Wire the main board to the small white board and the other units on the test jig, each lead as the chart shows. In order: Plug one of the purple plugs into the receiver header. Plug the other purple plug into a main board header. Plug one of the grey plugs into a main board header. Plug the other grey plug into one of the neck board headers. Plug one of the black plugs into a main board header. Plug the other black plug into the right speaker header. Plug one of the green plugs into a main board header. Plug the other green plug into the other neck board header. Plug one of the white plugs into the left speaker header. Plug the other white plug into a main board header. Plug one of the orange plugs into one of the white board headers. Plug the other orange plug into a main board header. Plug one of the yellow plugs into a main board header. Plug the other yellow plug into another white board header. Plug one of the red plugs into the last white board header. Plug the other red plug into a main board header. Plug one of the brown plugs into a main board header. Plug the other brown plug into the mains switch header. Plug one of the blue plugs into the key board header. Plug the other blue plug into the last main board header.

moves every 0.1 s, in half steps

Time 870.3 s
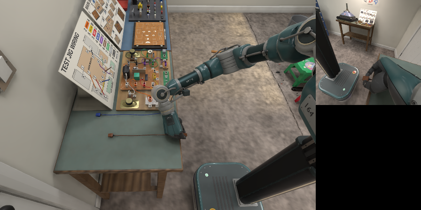C555 R532693344547588499503497400004t515533624i516559625m507545563r490541557l478541551e578633399

hold
Rt501511497i501491497
Rt500503499i500497499
Rt500499500i500501500
Rt500498500i500501500
Rt500498500i500501500
Rt500498500i500502500
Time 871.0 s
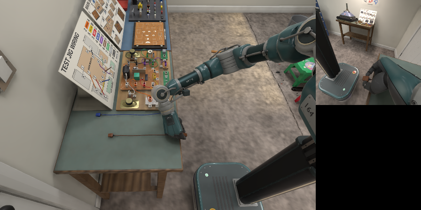C555 R532693344547588499503497400008t515530624i516561626m507545563r490541557l478541551e578633399

Rt500497500i499503500
Ri499503500m500500502r500500502l500499501
Rm500501504r500499504l501498503
Ri500502500m500500505r500499503l500498505
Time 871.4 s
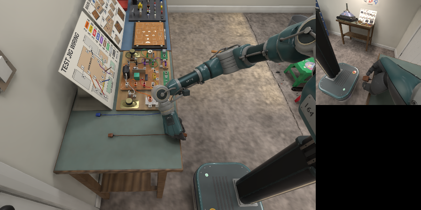C555 R532693344547588499503497400012t515528624i515565626m507545566r490541559l479540553e578633399

Ri500501500m500497506r500499506
Rm500499506l500500502
Rm500500505r500500504l501500502
Rm500500502
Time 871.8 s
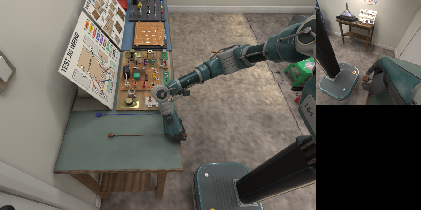C555 R532693344547588499503497400012t515528624i515566626m507543573r490540565l479539558e578633399

Rm499500502r500500502l500500502
Rr500500501l500500502
R499500498
Rm500500501
R499500498
hold
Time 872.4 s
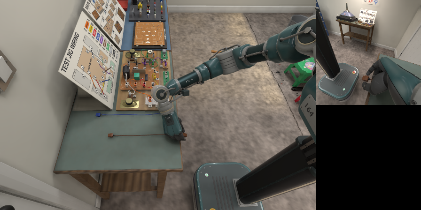C555 R532694344547588499503497400012t515528624i515566626m506543574r490540566l479539559e577633398

hold
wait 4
Rt500504500i500496500
Rt500505500i500494500
Rt500505500i500494500
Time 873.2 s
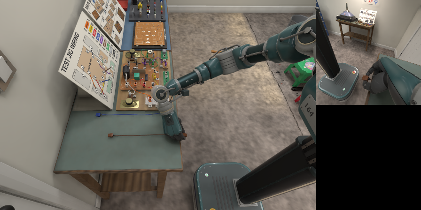C555 R532694344547588499503497400006t515531625i515561626m506543574r490540566l479539559e577633398

Rt500505500i501494500
Rt500502499i500497499
Rt501506498i501493497m500500498r500500499l500500499
Rt501510497i502489496m500500497r500500497l501500497
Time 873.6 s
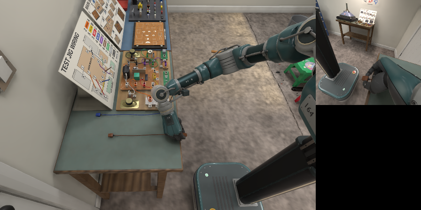C555 R532694344547588499503497400004t515532624i516559625m506543574r490540565l479539559e577633398

Rt501511497m500500497
Ri501491497m500500497r500500497l501501497
Ri501491497m500500497r500500497l501500497
Rm500500497l500500498
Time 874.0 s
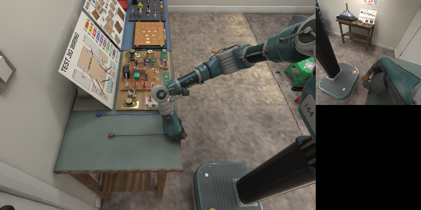C555 R532694344547588499503497400004t515532624i516559625m506544570r490540561l479539555e577633398

Rm500500497r500500497l500500498
hold
Rt502513496i502489496m500500497r500501497l500501498
Rt502514496i502487496m500500497
Rt502515495m500500497r500501498
Rm500500497r500501499l500501499
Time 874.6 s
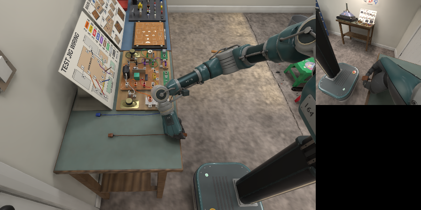C555 R532694344547588499503497400003t515533624i516559626m506544565r490541558l479540552e577633398

Ri502487495m500501498r500501499
hold
hold
Rt501513496i502486495r500501499l500501499
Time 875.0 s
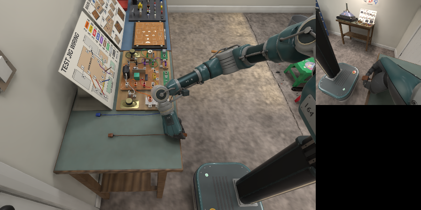C555 R532694344547588499503497400003t515534624i516559625m506545563r490542557l478541551e577633398

hold
hold
Re503506494
Re511518482
Re516528472
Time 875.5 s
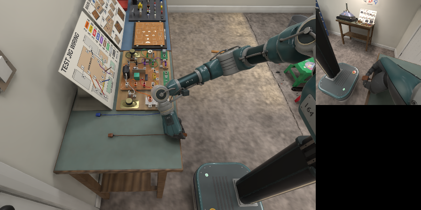C555 R532694345547588499503497400004t515534624i516559625m506545563r490542556l478542551e578635397

Re517530465
Re516530460
Re514528460
hold
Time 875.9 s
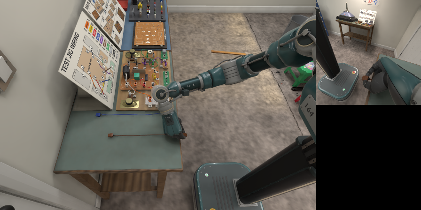C555 R531694344547588498503497400004t515534624i516559625m506545563r490542556l478542551e582642389

hold
hold
hold
hold
R501492497501500502500
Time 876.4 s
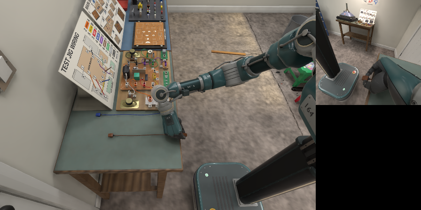C555 R532694344547588499503497400004t515534624i516559625m506545563r490542556l478542551e582642388

R501486497502500503500
R499480498500500504500
R498474497500500504500e499490514
R494466497503500505500e493484525
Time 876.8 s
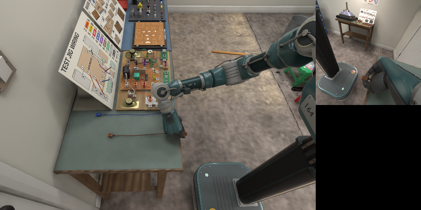C555 R531690344545589499503498400004t515534624i516559625m506545563r490542556l478542551e583641390

R490460499501500506500
R488450500501500506500
R486444496501502506500
R482440497502502508500e483474526
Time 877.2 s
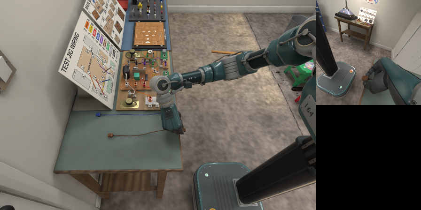C555 R528679344540592501503499400004t515534624i516559625m506545563r490542556l478542551e581638394

R477438497501500509500
R474438499501500509500
R472438495500502507500e472480512
R469438495500502507500e465468520
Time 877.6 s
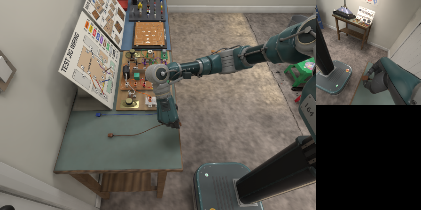C555 R522666344534594501502500400004t515534624i516559625m506545563r490542556l478542551e575633398

R467440496501500509500
R464440498501500509500
R462442499500500507500e463476503
R460442498498500508500e460462514
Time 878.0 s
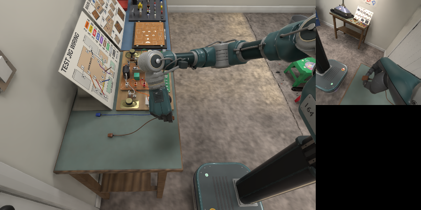C555 R513653344528596501502500400004t515534624i516559625m506545563r490542556l478542551e567627400

R460444498499500510500
R459444496501500509500
R458446494501500509500
R455448494499500510500e460468495
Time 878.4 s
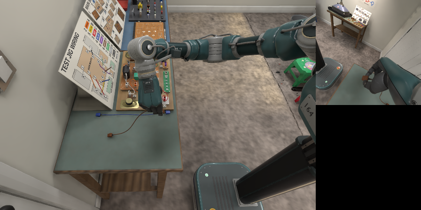C555 R504642344523597501502500400004t515534624i516559625m506545563r490542556l478542551e558621399

R453450495499500510500e461456504
R451452498502502511500
R450452497500502512500
R451452496500500512500
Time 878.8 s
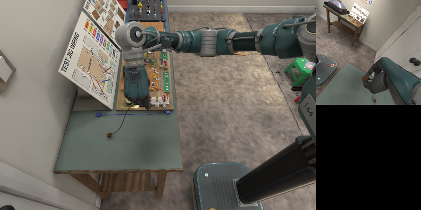C555 R492631343514599500501500400004t515534624i516559625m506545563r490542556l478542551e549613398

R451454498500500512500
R458454499501500513500
R468452500500500516500
R480454505500500516500
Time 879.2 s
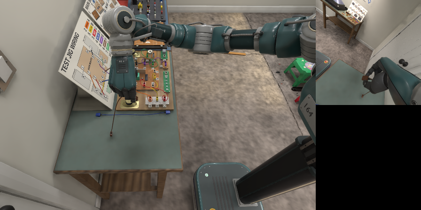C555 R481620343504600500502500400004t515534624i516559625m506545563r490542556l478542551e543607396

R491460508500500516500
R502466508500500516500
R514470508500500516500
R527474510499500514500
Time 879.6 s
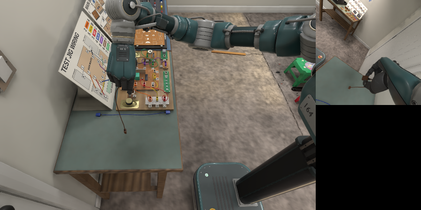C555 R480613345492600500502500400004t515534624i516559625m506545563r490542556l478542551e544604399

R539476515501500513500
R550480519501500513500
R559486522498500513500
R566492522500500512500
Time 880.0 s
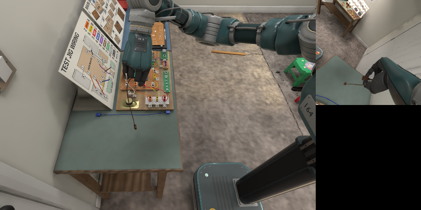C555 R490609350482598500501500400004t515534624i516559625m506545563r490542556l478542551e553605407

R570498524499500510500e564508544
R568502525499498510500
R566506526501498509500
R567506528501500509500
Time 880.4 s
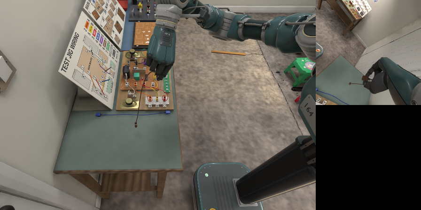C555 R504609356474597500502500400004t515534624i516559625m506545563r490542556l478542551e569606417

R567506528499500510500e592488544
R565506529500500512500
R561506529502500511500e593496525
R559506530501500509500
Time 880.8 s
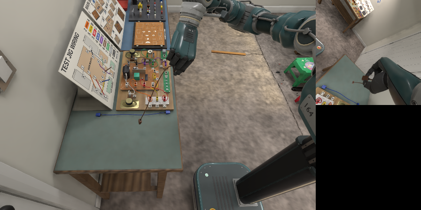C555 R518610363465594500502500400003t515534624i516559625m506545563r490542556l478542551e589603425

R561508534499500510500
R560510539500500512500
R557512543500500512500
R554516545502500511500
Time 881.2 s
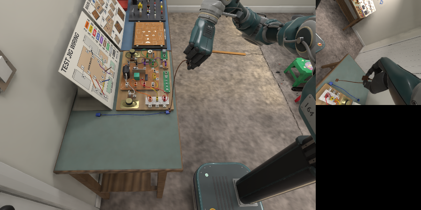C555 R530612371457590499502499400003t515534624i516559625m506545563r490542556l478542551e606616420

R549518545502500511500
R546520547502500511500
R542522549500500512500e570526462
R535524553500500512500e574510469
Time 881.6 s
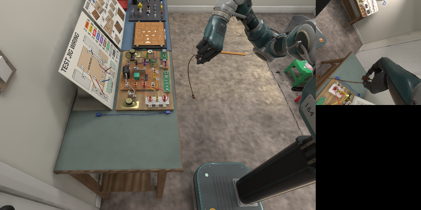C555 R540616382448586499502500400003t515534624i516559625m506545563r490542556l478542551e621626410

R531524558500500512500e570500473
R525526559500500512500
R521526560502500511500e547500477
R516528560502500511500e544488488
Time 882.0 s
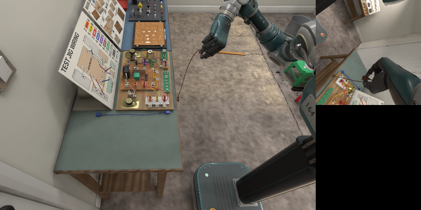C555 R546621396440580499502500400003t515534624i516559625m506545563r490542556l478542551e633627404

R513528559501502509500
R511530558501502509500
R508530558501500509500
R506530559501500509500e506496499
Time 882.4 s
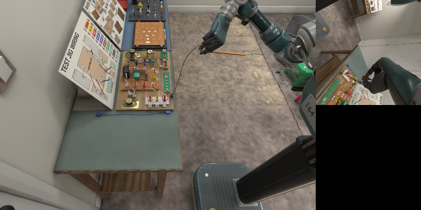C555 R548628409435576499502500400003t515534624i516559625m506545563r490542556l478542551e638627401

R503530558501500506500e516478512
R501528555501500506500
R498524549
R496520541502500503500
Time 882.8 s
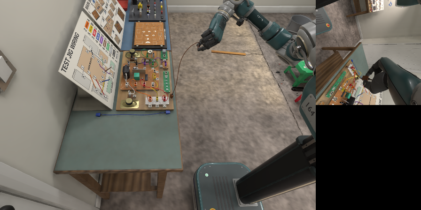C555 R548634422431572498502500400003t515534624i516559625m506545563r490542556l478542551e639624403

R496518537502500503500
R497516532
R498514524501502502500
R497510518
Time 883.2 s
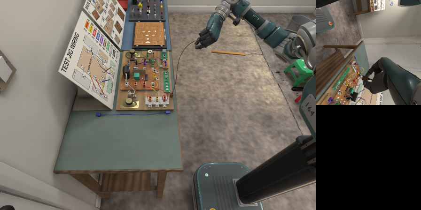C555 R548637429429571499502500400003t515534624i516559625m506545563r490542556l478542551e637624405

R498506513501500502500
hold
hold
hold
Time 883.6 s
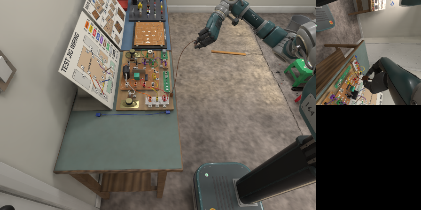C555 R547638431429570499502500400003t515534624i516559625m506545563r490542556l478542551e636624405

hold
hold
R499500498
hold
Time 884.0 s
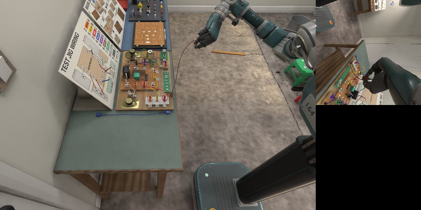C555 R547638431429570499502501400003t515534624i516559625m506545563r490542556l478542551e636624405

hold
hold
hold
hold
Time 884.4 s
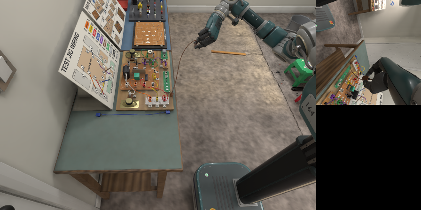C555 R547638431429570499502501400003t515534624i516559625m506545563r490542556l478542551e636624405

hold
R498496492
R497494488
R496494481
